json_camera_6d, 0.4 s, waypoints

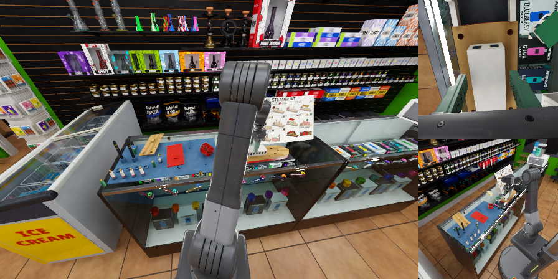R 244 39 776, 0 81 59, -16 -58 80, 56. Head 4 36. Camera 579, 0 -81 -59
{"arm": {"position": [0.244, 0.039, 0.776], "rotation": [-0.988, 0.092, -0.127, -0.157, -0.581, 0.799], "gripper": 0.056}, "head": [0.069, 0.628]}

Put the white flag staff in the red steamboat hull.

{"arm": {"position": [0.099, 0.025, 0.753], "rotation": [-0.989, 0.088, -0.120, -0.149, -0.582, 0.800], "gripper": 0.030}, "head": [0.071, 0.628]}
